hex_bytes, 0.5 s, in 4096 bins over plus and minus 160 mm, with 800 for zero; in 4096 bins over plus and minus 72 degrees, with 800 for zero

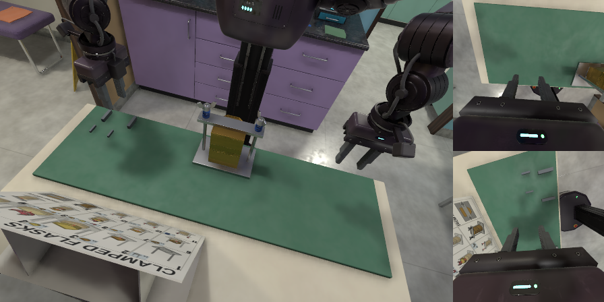R -233 412 477, 0 100 0, 36 0 93, 41. L 348 413 334, 0 100 0, -96 0 26, 41. Base. Camera 1466, 10 77 63, 99 -12 0

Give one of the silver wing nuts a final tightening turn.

done
